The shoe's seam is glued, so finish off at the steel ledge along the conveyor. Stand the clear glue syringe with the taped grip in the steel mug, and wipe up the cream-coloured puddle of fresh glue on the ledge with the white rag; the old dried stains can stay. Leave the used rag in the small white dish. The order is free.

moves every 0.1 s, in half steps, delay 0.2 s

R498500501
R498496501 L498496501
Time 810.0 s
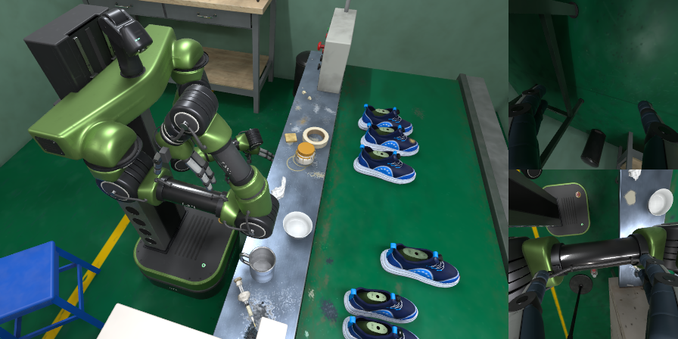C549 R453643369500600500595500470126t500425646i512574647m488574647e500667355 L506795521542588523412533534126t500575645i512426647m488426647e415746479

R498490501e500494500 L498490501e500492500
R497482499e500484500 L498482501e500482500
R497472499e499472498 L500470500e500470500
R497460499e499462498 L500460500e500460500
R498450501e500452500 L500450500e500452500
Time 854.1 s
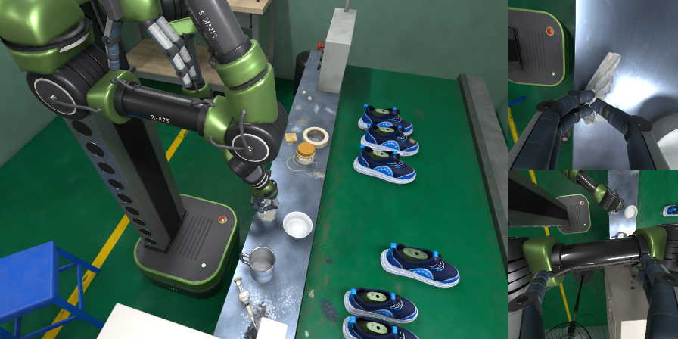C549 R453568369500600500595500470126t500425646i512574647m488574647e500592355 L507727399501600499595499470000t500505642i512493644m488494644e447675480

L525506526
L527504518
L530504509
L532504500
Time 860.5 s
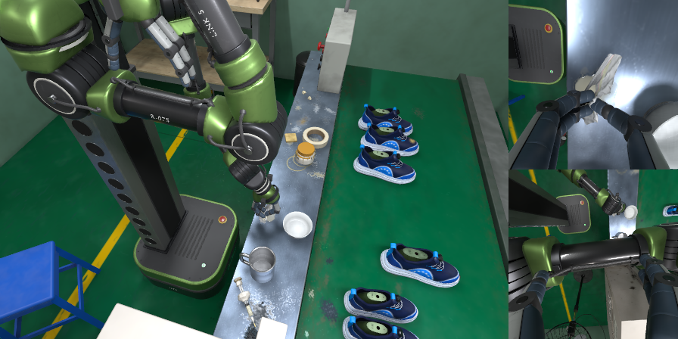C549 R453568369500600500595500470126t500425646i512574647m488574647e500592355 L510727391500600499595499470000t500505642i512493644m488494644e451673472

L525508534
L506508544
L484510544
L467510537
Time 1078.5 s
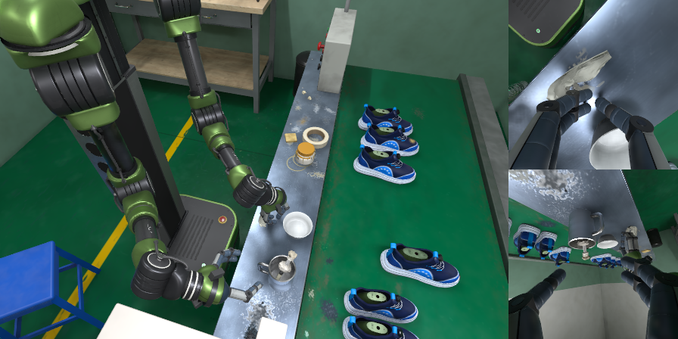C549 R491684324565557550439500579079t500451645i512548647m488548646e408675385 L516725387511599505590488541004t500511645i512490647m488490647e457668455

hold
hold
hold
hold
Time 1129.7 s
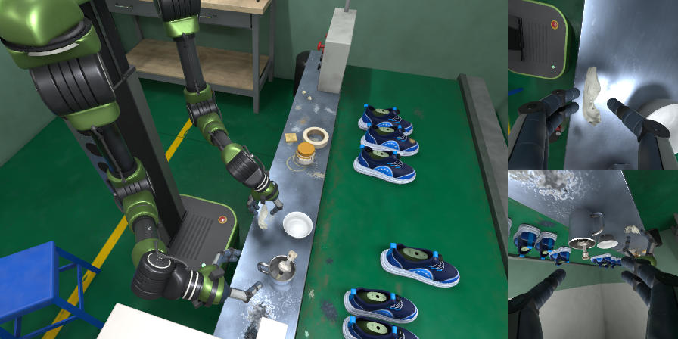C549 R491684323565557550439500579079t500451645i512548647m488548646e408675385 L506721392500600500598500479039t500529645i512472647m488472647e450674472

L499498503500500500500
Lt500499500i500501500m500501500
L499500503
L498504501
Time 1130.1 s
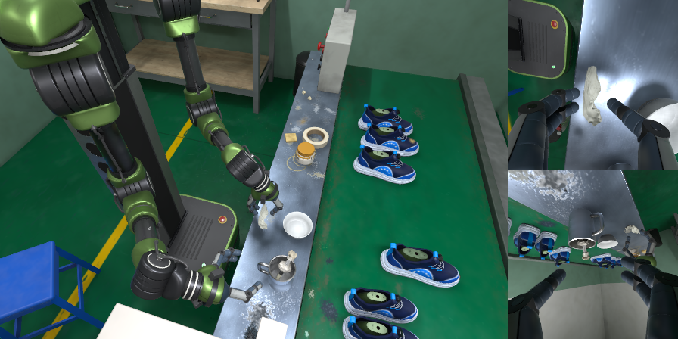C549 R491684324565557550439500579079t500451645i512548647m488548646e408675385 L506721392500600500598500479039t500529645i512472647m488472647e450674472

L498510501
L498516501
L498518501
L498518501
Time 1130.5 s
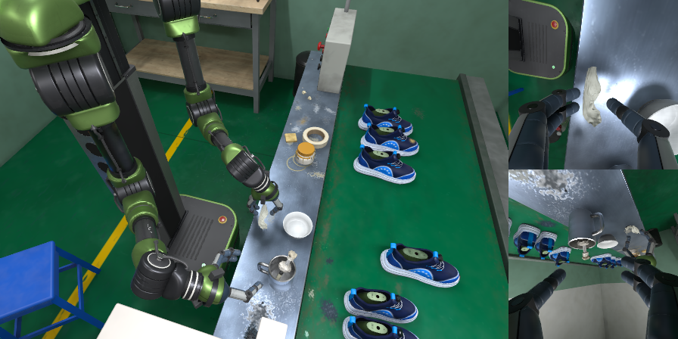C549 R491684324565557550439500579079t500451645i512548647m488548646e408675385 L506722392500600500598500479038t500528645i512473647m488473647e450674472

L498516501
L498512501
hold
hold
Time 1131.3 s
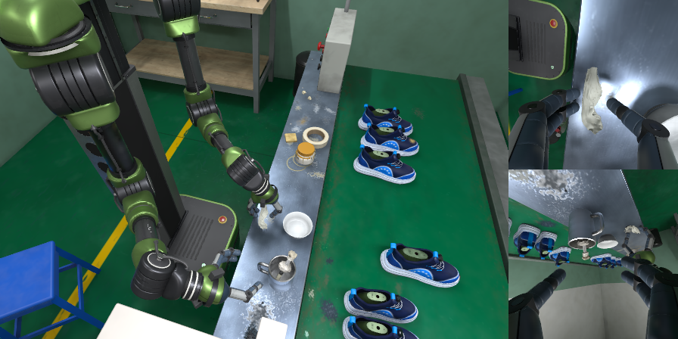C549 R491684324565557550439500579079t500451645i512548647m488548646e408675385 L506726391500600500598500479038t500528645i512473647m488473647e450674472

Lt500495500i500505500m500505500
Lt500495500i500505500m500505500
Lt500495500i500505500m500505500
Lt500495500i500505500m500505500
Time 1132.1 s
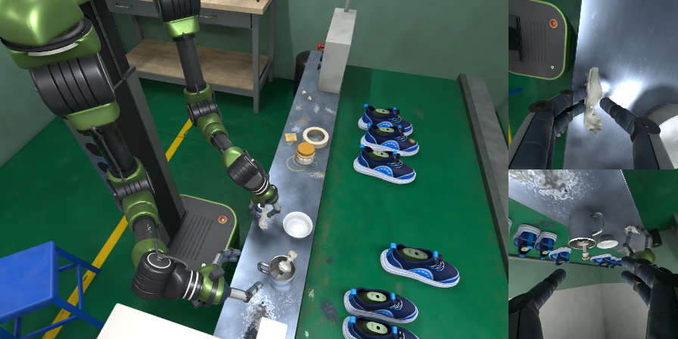C549 R491684324565557550439500579079t500451645i512548647m488548646e408675385 L506726391500600500598500479015t500516645i512484647m488484647e450674472

Lt500495500i500505500m500506500
Lt500495500i500505500m500506500
Lt500495500i500505500m500506500
Lt500495500i500505500m500506500
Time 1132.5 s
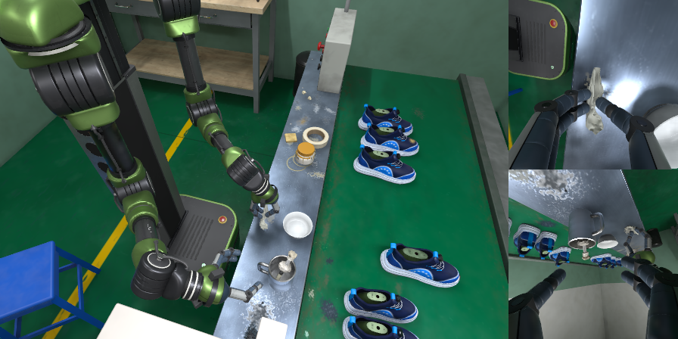C549 R491684324565557550439500579079t500451645i512548647m488548646e408675385 L506726391500600500598500479003t500510646i512490647m488490647e450674472

Lt500495500i500506500m500506500
Lt500495500i500506500m500506499
Lt500498499i500502499m500503499
Lt500494497i500505497m500506497
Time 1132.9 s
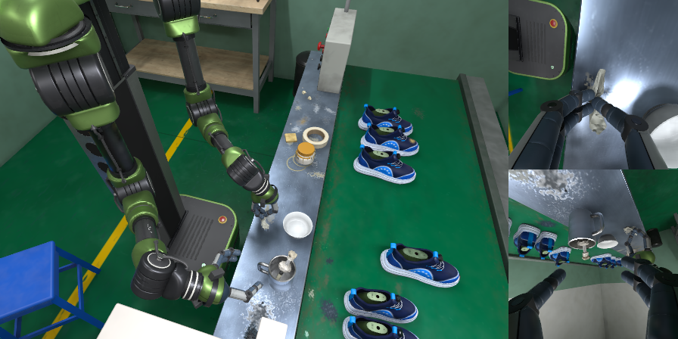C549 R491684324565557550439500579079t500451645i512548647m488548646e408675385 L506726391500600500598500479000t500506646i512495647m488495648e450674472

Lt500491496i500507497m500509497
hold
Lm500508497
hold
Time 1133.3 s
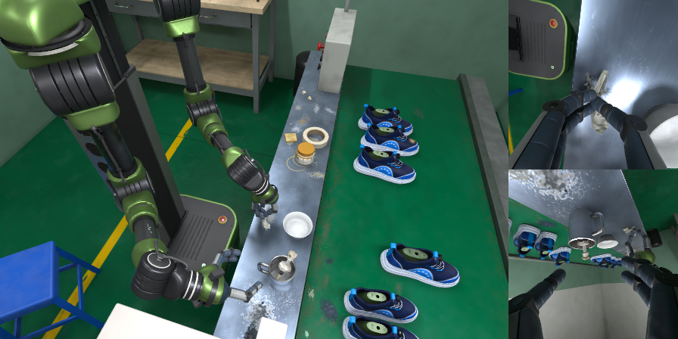C549 R491684324565557550439500579079t500451645i512548647m488548646e408675385 L506726391500600500598500479000t500505646i512496647m488497648e450674472

hold
hold
L499496503
L499492503
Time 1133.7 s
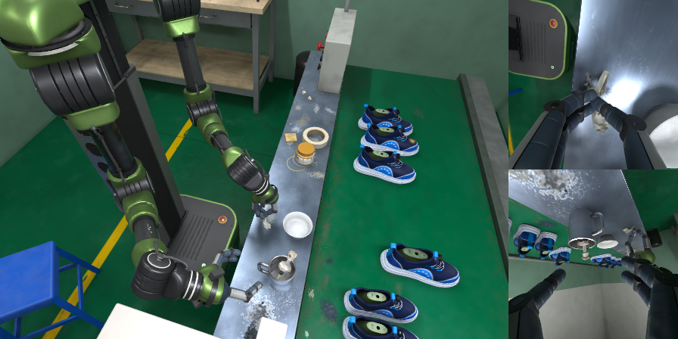C549 R491684324565557550439500579079t500451645i512548647m488548646e408675385 L506726391500600500598500479000t500505646i512496647m488497648e450674472

L499486503
L498480501
L498476501
L498476501
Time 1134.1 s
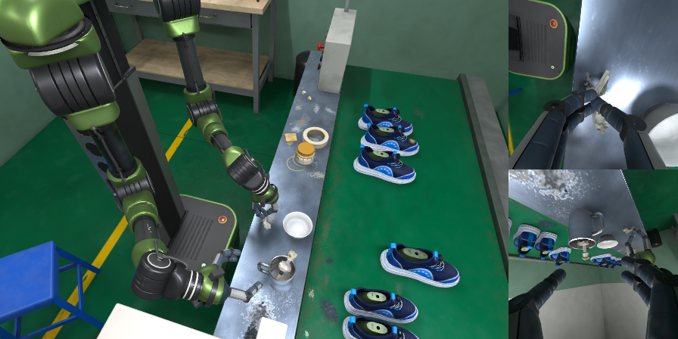C549 R491684324565557550439500579079t500451645i512548647m488548646e408675385 L506724391500600500598500479000t500505646i512496647m488497648e450674472

L499482503
hold
hold
L498496501
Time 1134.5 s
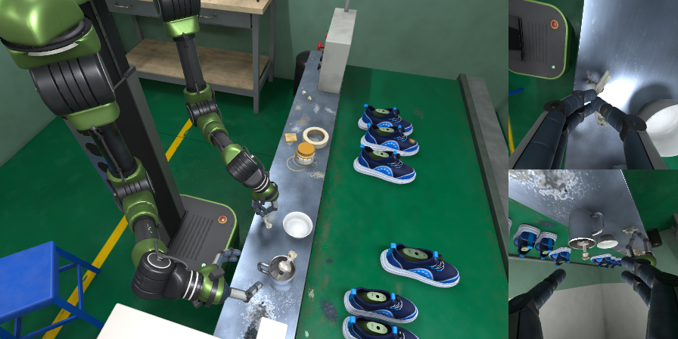C549 R491684324565557550439500579079t500451645i512548647m488548646e408675385 L506721391500600500598500479000t500505646i512496647m488497648e450674472

hold
hold
L500494500
L501490502501500497500
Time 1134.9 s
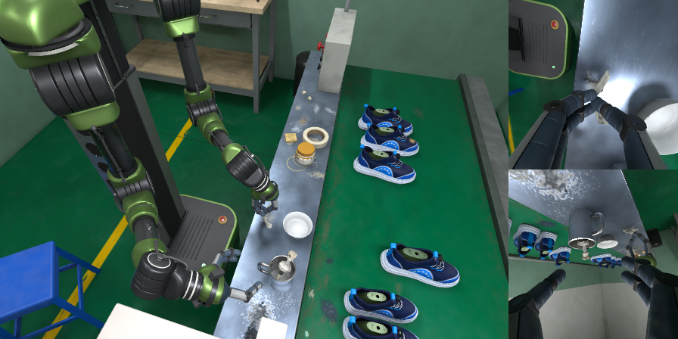C549 R491684324565557550439500579079t500451645i512548647m488548646e408675385 L506721391500600500598500479000t500505646i512496647m488497648e450674472

L503482501
L503472501
L506464498
L509458496
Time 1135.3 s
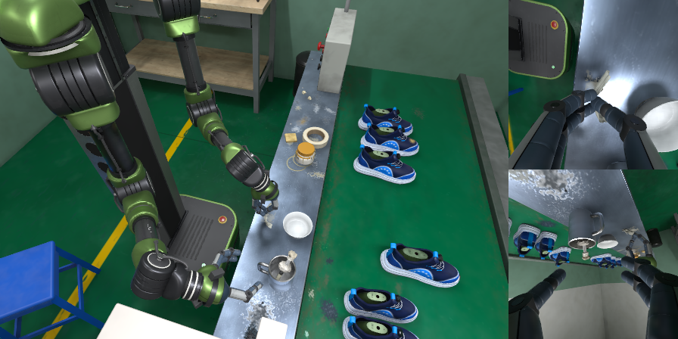C549 R491684324565557550439500579079t500451645i512548647m488548646e408675385 L507719391501600500598499479000t500505646i512496647m488497648e450673472

L515454494
L519456492
L525460490
L527464487
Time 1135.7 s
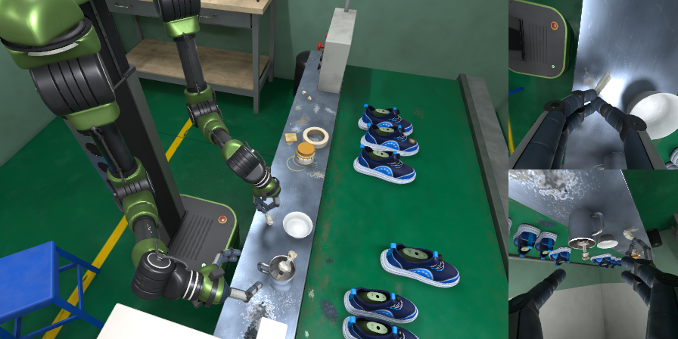C549 R491684324565557550439500579079t500451645i512548647m488548646e408675385 L508713390501600500598499479000t500505646i512496647m488497648e452673469

L533470485
L535474484
L538480481
L538486481
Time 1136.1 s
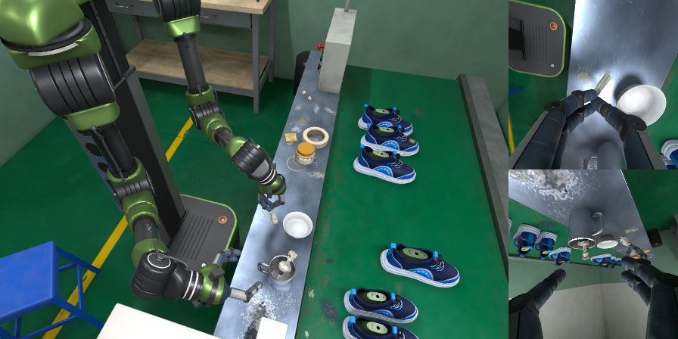C549 R491684324565557550439500579079t500451645i512548647m488548646e408675385 L513708388501600500598499479000t500505646i512496647m488497648e455672465

L541490479
L543496481
L546498479
L549502479
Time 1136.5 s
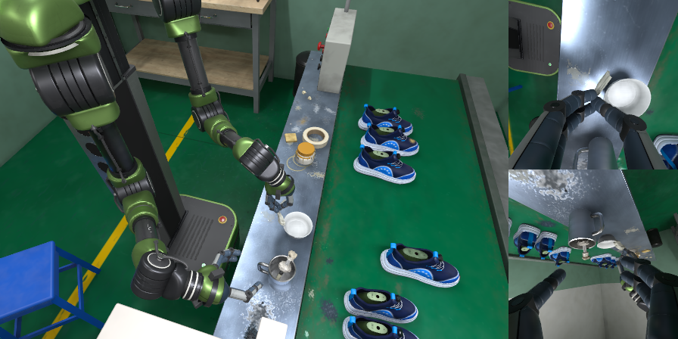C549 R491684323565557550439500579079t500451645i512548647m488548646e408675385 L519706385501600500598499479000t500505646i512496647m488497648e459670460

L549504479
L545504481
L539506483
L532504486
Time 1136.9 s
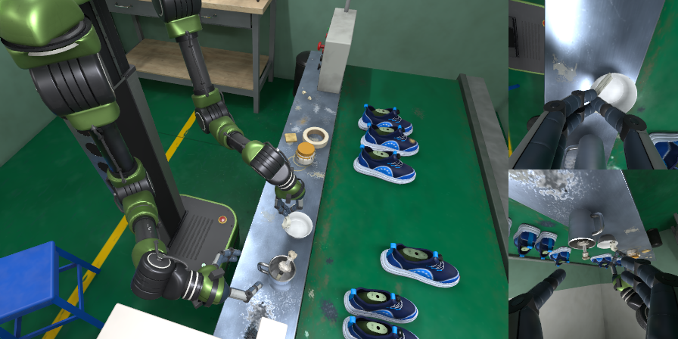C549 R491684323565557550439500579079t500451645i512548647m488548646e408675385 L528707381501600501598500479000t500505646i512496647m488497648e463667455

L523504492
L515502494
hold
hold
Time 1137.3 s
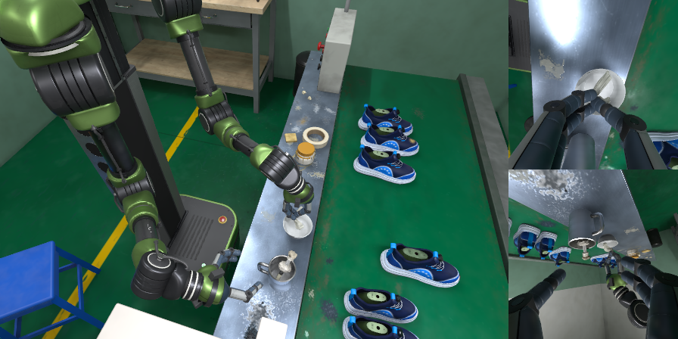C549 R491684323565557550439500579079t500451645i512548647m488548646e408675385 L532707379501600500598499479000t500505646i512496647m488497648e466666453

L501498502
hold
hold
hold
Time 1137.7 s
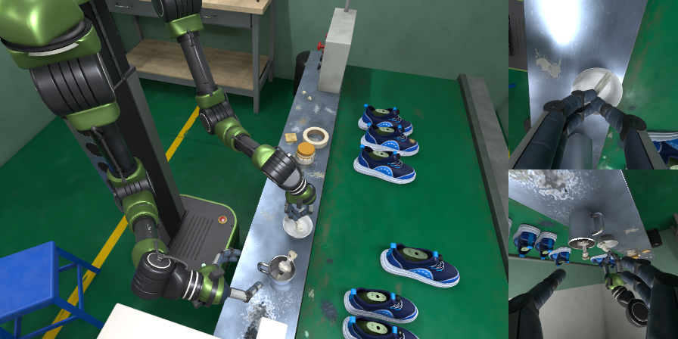C549 R491684324565557550439500579079t500451645i512548647m488548646e408675385 L533708379501600500598499479000t500505646i512496647m488497648e466665453

hold
hold
hold
hold
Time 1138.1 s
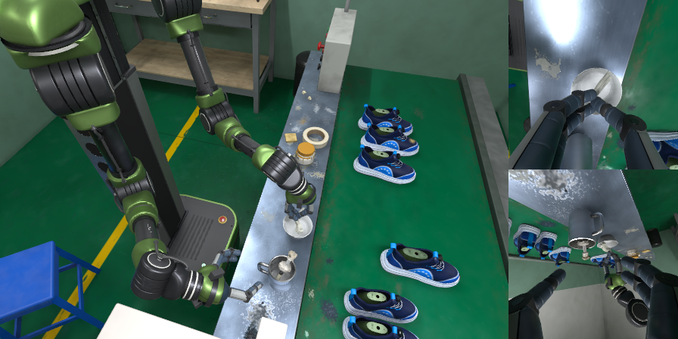C549 R491684324565557550439500579079t500451645i512548647m488548646e408675385 L533708379501600500598499479000t500505646i512496647m488497648e466665453

hold
hold
hold
hold
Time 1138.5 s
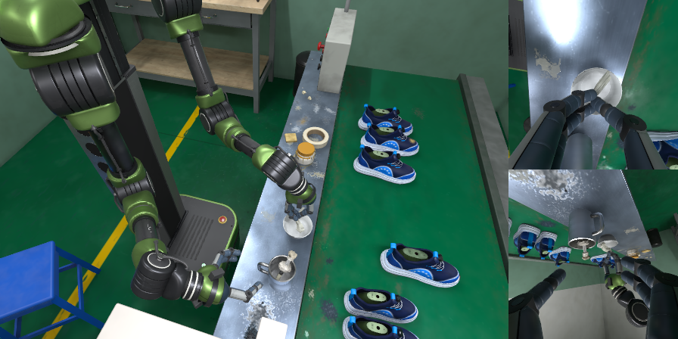C549 R491684323565557550439500579079t500451645i512548647m488548646e408675385 L533708379501600500598499479000t500505646i512496647m488497648e466665453

hold
hold
hold
hold
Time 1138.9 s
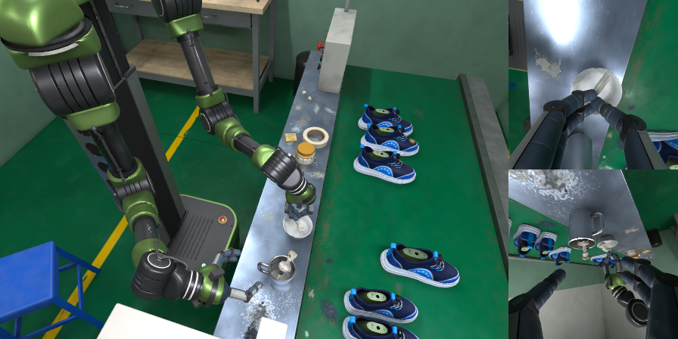C549 R491684323565557550439500579079t500451645i512548647m488548646e408675385 L533708379501600500598499479000t500505646i512496647m488497648e466665453

hold
Lt500489495i500508496m500509495
Lt500483491i500513494m500514493
Lt500477486i500518490m500518489
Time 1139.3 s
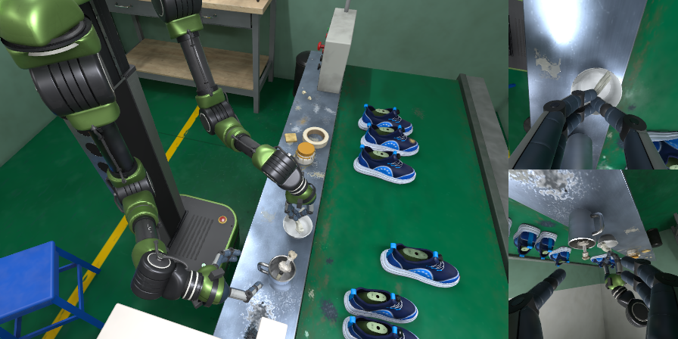C549 R491684323565557550439500579079t500451645i512548647m488548646e408675385 L533708379501600500598499479000t500505646i512496647m488497648e466665453

Lm500518490
hold
hold
hold
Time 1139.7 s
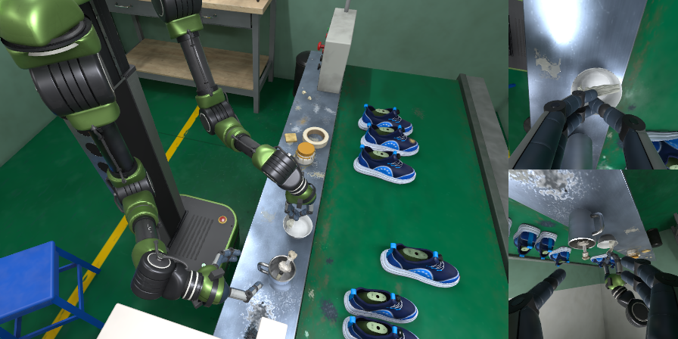C549 R491684323565557550439500579079t500451645i512548647m488548646e408675385 L533708379501600500598499479000t500502644i512497647m488499646e466665453

hold
hold
hold
hold
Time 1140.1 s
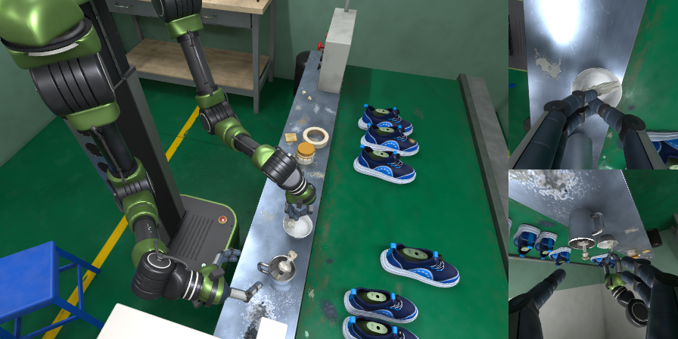C549 R491684323565557550439500579079t500451645i512548647m488548646e408675385 L533708379501600500598499479000t500502644i512497647m488499646e466665453

hold
hold
hold
hold
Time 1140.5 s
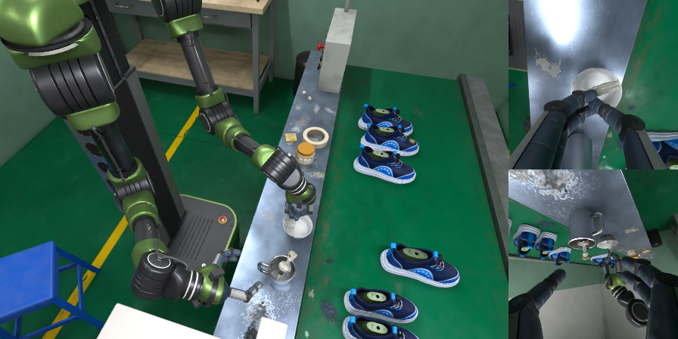C549 R491684323565557550439500579079t500451645i512548647m488548646e408675385 L533708379501600500598499479000t500502644i512497647m488499646e466665453

hold
hold
hold
hold
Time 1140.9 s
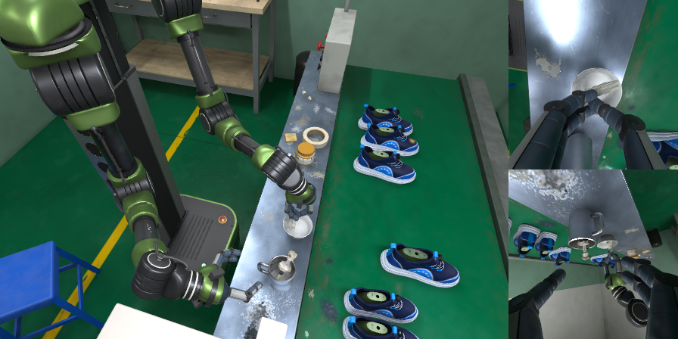C549 R491684323565557550439500579079t500451645i512548647m488548646e408675385 L533708379501600500598499479000t500502644i512497647m488499646e466665453

hold
hold
hold
hold
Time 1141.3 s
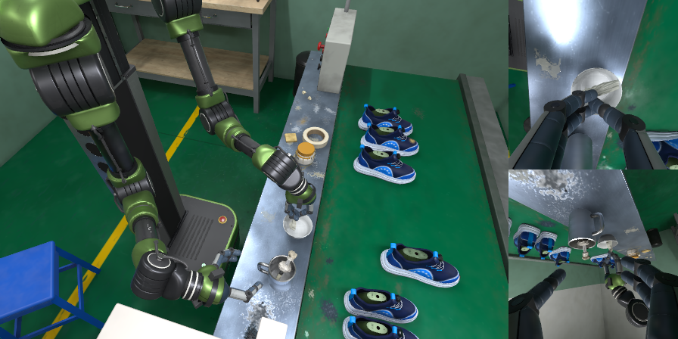C549 R491684323565557550439500579079t500451645i512548647m488548646e408675385 L533708379501600500598499479000t500502644i512497647m488499646e466665453

hold
hold
hold
hold
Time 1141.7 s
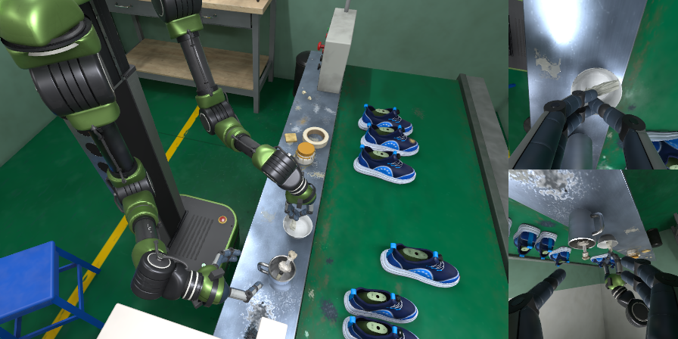C549 R491684323565557550439500579079t500451645i512548647m488548646e408675385 L533708379501600500598499479000t500502644i512497647m488499646e466665453

hold
hold
hold
hold
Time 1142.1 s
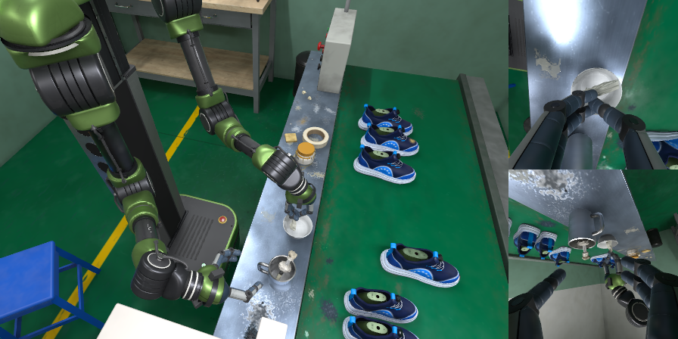C549 R491684323565557550439500579079t500451645i512548647m488548646e408675385 L533708379501600500598499479000t500502644i512497647m488499646e466665453

hold
L498492504498500501500
L497484507499498503500
L496478508499496503500
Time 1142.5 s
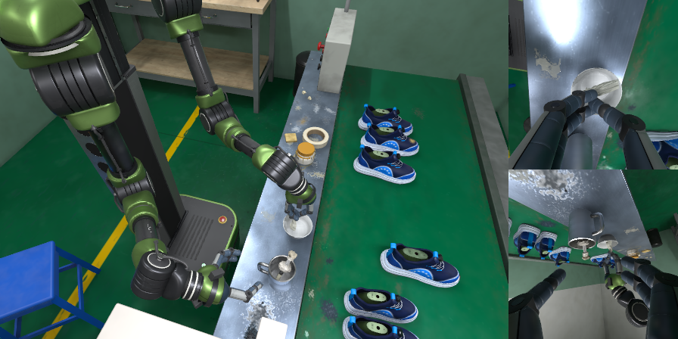C549 R491684323565557550439500579079t500451645i512548647m488548646e408675385 L533708379501600500598499479000t500502644i512497647m488499646e466665453

L493476512498494501500
L492478513500492500500
L491482516500490500500
L490488517500488500500
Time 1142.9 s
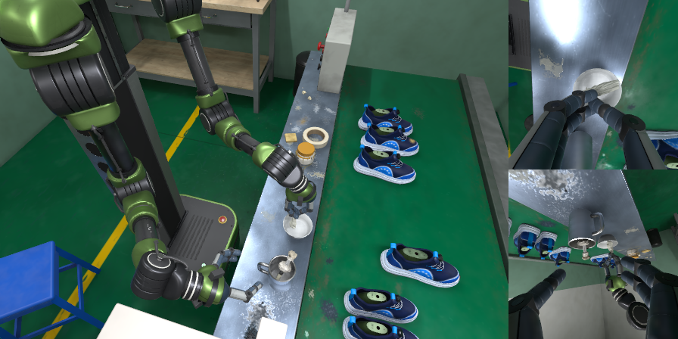C549 R491684323565557550439500579079t500451645i512548647m488548646e408675385 L532705380500600500598500481000t500502644i512497647m488499646e466666453

L489494519500484500500
L488496525500480500500
L486498529500476500500
L484498533500470500500
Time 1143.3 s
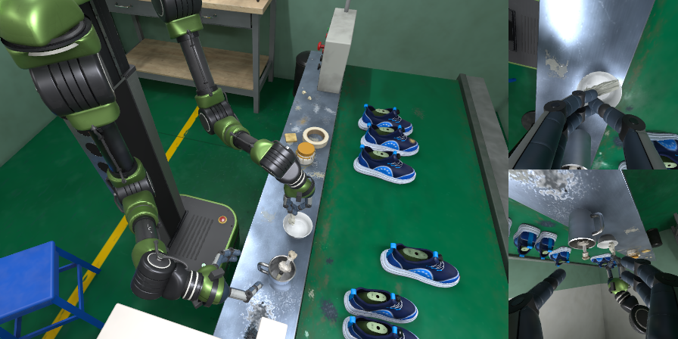C549 R491684323565557550439500579079t500451645i512548647m488548646e408675385 L531703382500600500599500488000t500502644i512498646m488499646e465666454

L481498537500466500500
L479500541501464502500
L478498542501462502500
L476498540502460499500
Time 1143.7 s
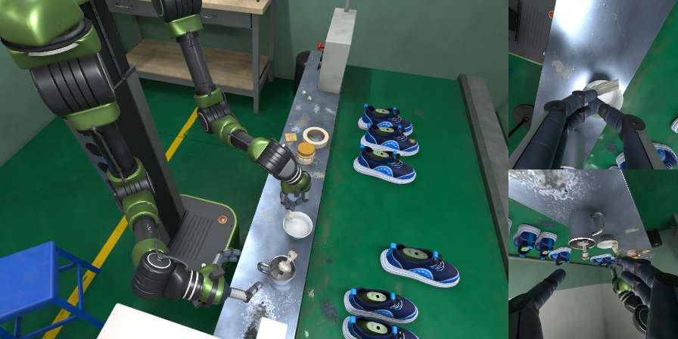C549 R491684324565557550439500579079t500451645i512548647m488548646e408675385 L528703388500600499600500506000t500502644i512498646m488499646e463668456

L475498538502460499500
L475500538502460499500
L477504537500460500500
L477508537500460500500
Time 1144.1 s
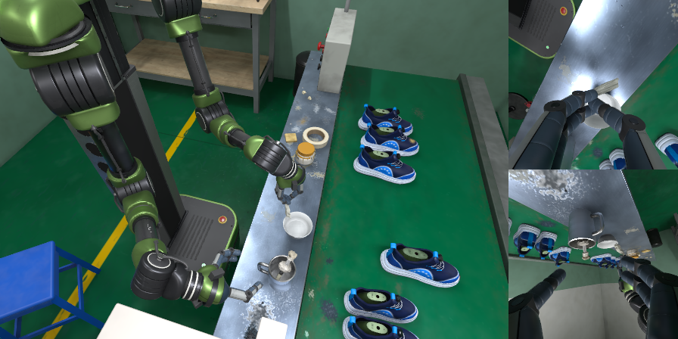C549 R491684324565557550439500579079t500451645i512548647m488548646e408675385 L524703393500600500596500527000t500502644i512498646m488499646e461669459

L475512538501460502500
L474518537501462502500
L475522534500462500500
L475526531500464500500t500504501i500498500m500497500
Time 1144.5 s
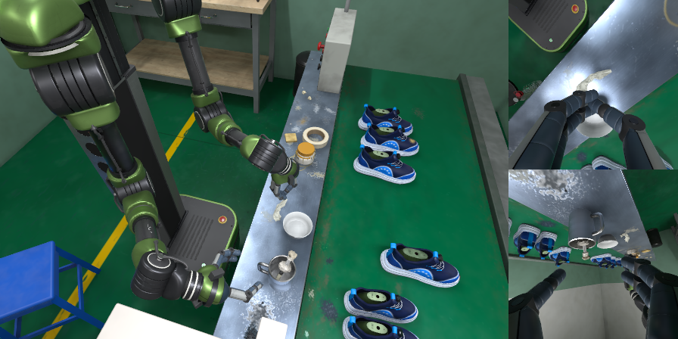C549 R491684324565557550439500579079t500451645i512548647m488548646e408675385 L521704398500600500590500544000t500501644i512498646m488499646e459670461

L476528528500468500500
L480530523500472500500t500503501i500498500
L481530515500476500500t500490495i500508496m500508496
L482534510500480500500t500491496i500508497m500507497
